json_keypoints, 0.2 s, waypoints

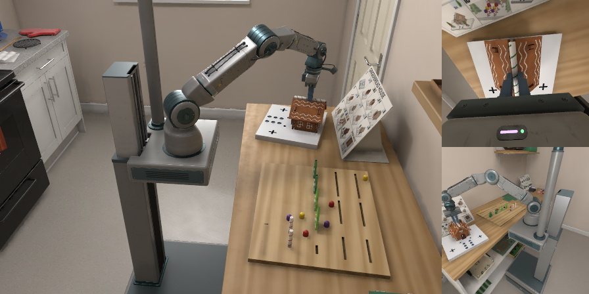R 562 411 172, 0 0 -100, -23 -97 0, 11. Base. Camera 359 -1272 984, -10 83 -55, 99 11 -1
{"arm": {"points": [562.6, 410.5, 291.8, 565.8, 425.7, 171.8, 558.7, 395.7, 171.7]}, "base": [0.0, 0.0, 0.000]}

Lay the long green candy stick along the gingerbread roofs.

{"arm": {"points": [562.5, 410.8, 290.6, 565.4, 424.7, 170.6, 559.0, 397.2, 170.6]}}
